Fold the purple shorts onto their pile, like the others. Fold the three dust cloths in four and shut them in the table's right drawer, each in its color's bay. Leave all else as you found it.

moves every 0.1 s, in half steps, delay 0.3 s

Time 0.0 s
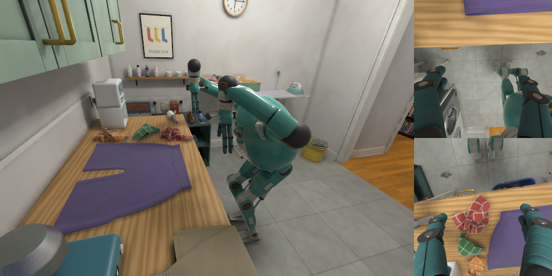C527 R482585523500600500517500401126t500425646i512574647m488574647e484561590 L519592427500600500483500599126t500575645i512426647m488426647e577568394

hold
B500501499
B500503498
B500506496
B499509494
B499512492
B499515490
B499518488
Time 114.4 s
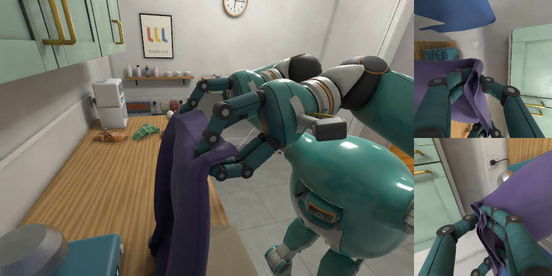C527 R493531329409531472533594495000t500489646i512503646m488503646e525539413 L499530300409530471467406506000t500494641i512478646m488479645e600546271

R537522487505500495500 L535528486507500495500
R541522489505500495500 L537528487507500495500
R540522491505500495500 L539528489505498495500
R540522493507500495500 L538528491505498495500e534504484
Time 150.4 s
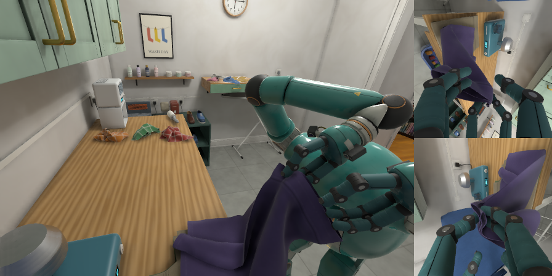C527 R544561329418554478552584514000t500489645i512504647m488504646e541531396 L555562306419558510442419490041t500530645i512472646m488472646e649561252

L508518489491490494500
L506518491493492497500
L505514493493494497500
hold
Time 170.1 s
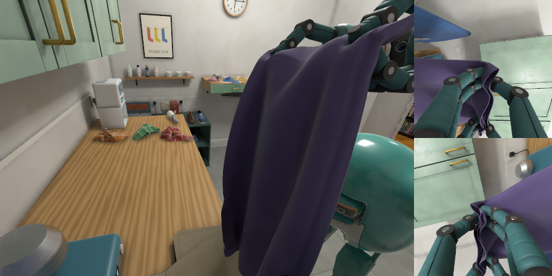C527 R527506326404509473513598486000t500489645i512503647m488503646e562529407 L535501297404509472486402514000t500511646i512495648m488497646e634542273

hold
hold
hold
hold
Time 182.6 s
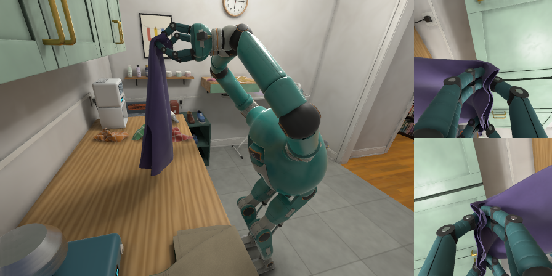C527 R464506434401509494510598484000t500489645i512503647m488503646e515529507 L465501404401509493490402517000t500511646i512495648m488497646e558542360

hold
R483504503500498502500 L483504503500496502500
R464506505502494502500 L465508503502494502500
R452508507501492504500e470522519 L454510506501494504500
R452508505501492504500e466530516 L454510506501492504500
R453510503501492504500e471528515 L455512504501490504500
R450508505501492504500 L452514505501492504500
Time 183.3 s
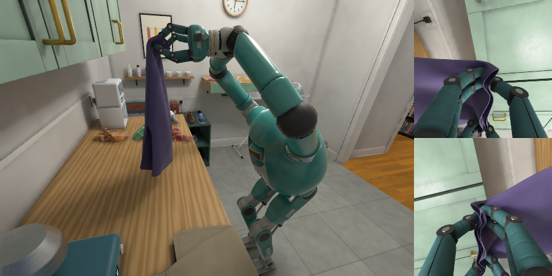C527 R459507435401508491509598485000t500489645i512504647m488503646e511532509 L460502404401508490491402516000t500511646i512495648m488497646e554542363

R448510506501492506500 L450512507501492506500
R446512504501490506500 L448514506503490507500
R446514504501490504500 L446518504503490507500
R444514506501490504500 L446518504501490506500
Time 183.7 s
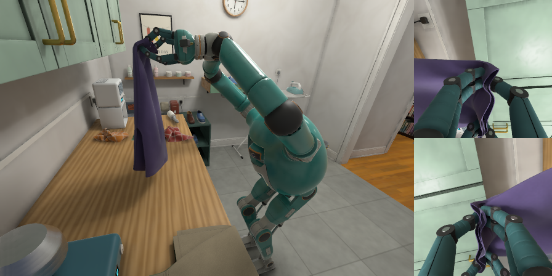C527 R449509435401505486507599486000t500489645i512503647m488503646e507536512 L451504405401506485492401515000t500511646i512495648m488497646e549543367

R440514503501490506500 L444518504501492506500
R439514501501490506500 L440522505503494507500
R436516502503494507500 L438524505503496507500
R435516502504498509500 L438524503502498509500i500525486e472516529
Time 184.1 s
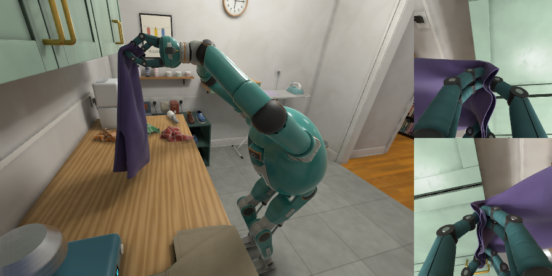C527 R437512436402502479505599487000t500489645i512504647m488503646e502541516 L439508406403502477495401512000t500511646i512495648m488497646e542545373

R433518501502500509500 L438526503504500509500
R431520501502500509500 L437526500504502509500
R431522499504500509500 L437532498504502509500
R431524497504500509500 L439536499504500509500
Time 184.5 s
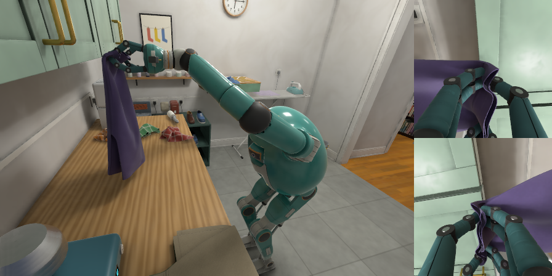C527 R423515436403498475500599490000t500489645i512504647m488503646e498547517 L426513407403498474500401510000t500511646i512495648m488497646e535548381

R429530497505500507500 L440544497505500507500
R434538496507500505500 L446552496507500503500
R456548498508500500500 L474560497509500496500
R484556501507500493500 L504564503507500487500
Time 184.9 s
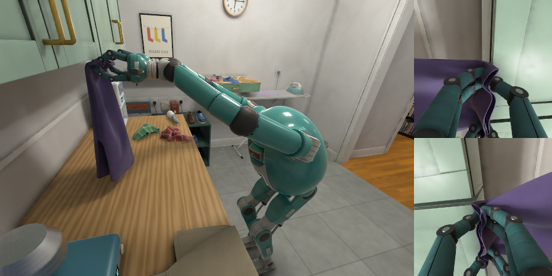C527 R407520436404493475495600492000t500489645i512504647m488503646e495552512 L412520407404492475506400506000t500511646i512496648m488497646e528554388

R513562505507500487500 L529562508505500483500
R535564509506500481500e492500541 L542562512506500479500
R544562513506500479500 L550560514506500479500e519502455
R552558514506500479500 L555556512506500481500e518498459
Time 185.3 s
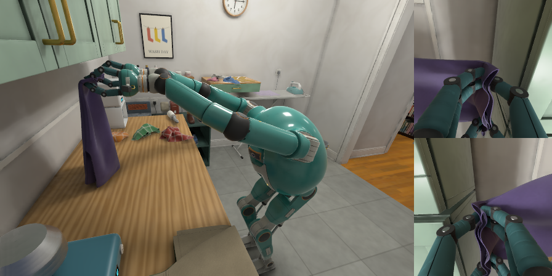C527 R397533436403496474497600499000t500489645i512504647m488503646e493559511 L406535407403499474501400501000t500511646i512496648m488497646e525561387

R558554515506500479500 L559550513506500481500e519496463
R562552516506500479500 L560550516506500479500
R564548516506500481500 L564546518506500479500
R566548517504500480500 L564548518504500480500
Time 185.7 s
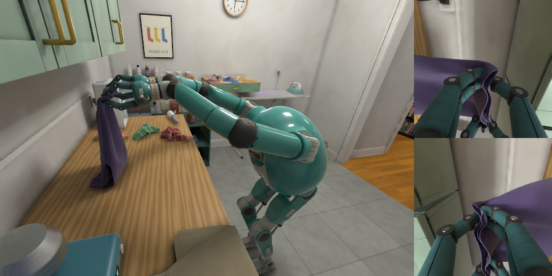C527 R406545438404510474510599503000t500489645i512504647m488503646e492558519 L416546409404512474488401497000t500511646i512496648m488497646e528562380

R564548516504500478500 L562548518504500480500
R562550516506500479500 L558550515506500481500
R560552517506502481500 L558552515506500481500
R560552516506502481500 L560552516506500481500
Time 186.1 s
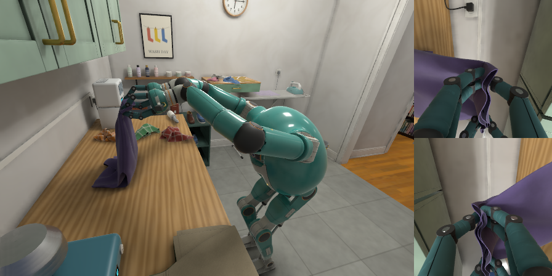C527 R422558442407527475526596507000t500489645i512504647m488503646e492558529 L431559413407529475472404493000t500511646i512495648m488497646e532562372

R560552516506500481500 L560550517506500481500e511498486
R558552515505500483500 L558550515505498483500
R558552517503500482500 L556548515503498482500
R558552515504500480500 L555550512504500480500
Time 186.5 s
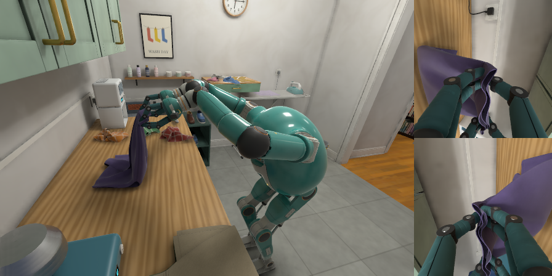C527 R434568446411539477538592510000t500489645i512504647m488503646e492558532 L443569416412541477460409490000t500511646i512495648m488497646e534563369

R556550517506500481500e502500513 L555550512506500481500
R554550514505500483500e500502508 L554550514505500483500
R552550514505500483500e499504506 L554550516505500483500
R552552514505500483500e501498504 L554550516505500483500
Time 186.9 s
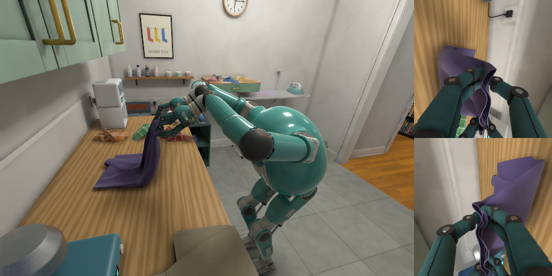C527 R447580449417552478550586513000t500489645i512504647m488503646e492560536 L456581420418553478449415487000t500511646i512495648m488497646e536564366

R550550514505500483500t500527484e504494503 L550548516503500484500
R550548514505500485500 L550548514503500484500
R550548514503500484500 L548550513505500485500
R549548511503500484500 L546548513505500485500
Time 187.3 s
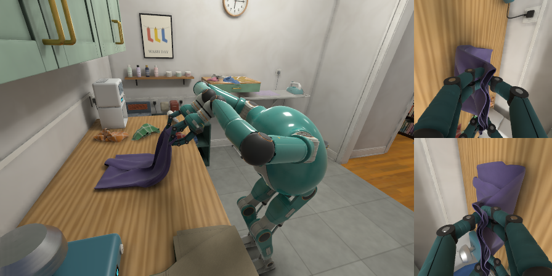C527 R459592452425562480560578516000t500489645i512504647m488503646e492560538 L468592423425564480438423484000t500511646i512495648m488496646e536566364

R547548511505500485500i500477487 L544548513503500484500
R545548511505500485500 L542546512503500486500
R544546513505500487500 L542546512503500486500e496510501
R544544513503500486500 L541544512505500487500e498508500
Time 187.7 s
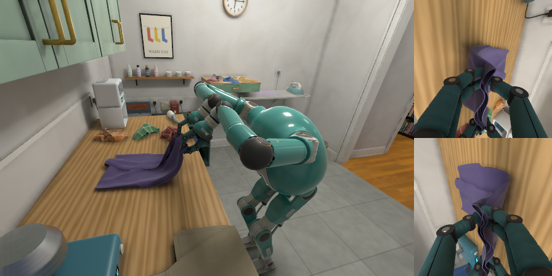C527 R471603455432571482569570518000t500490645i512504647m488503646e491562538 L479603426433572482430431482000t500510646i512495648m488496646e535570364

R543542510503500486500 L541542512505500487500
R541540510505500487500 L541540510503500486500
R539538509504500489500 L539538509502500488500
R539538511502500488500 L537538509502500490500
